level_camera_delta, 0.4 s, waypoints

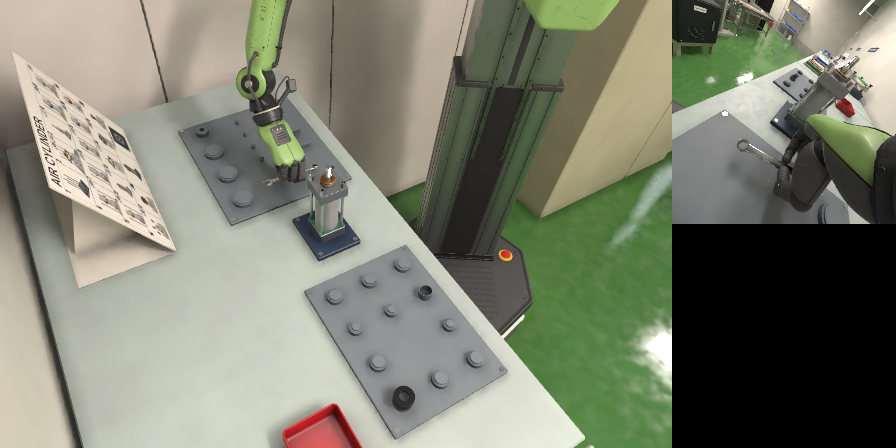R -74 854 840, -1 100 -1, 55 0 -83, 0, tips 18 34 107, 19 54 107, 7 44 65, -10 42 57. Base. Camera 881, 2 77 64, 100 -3 0

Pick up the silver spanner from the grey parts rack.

R500404501500500500501t500505497i500498499m500500500r500499501 B500500500
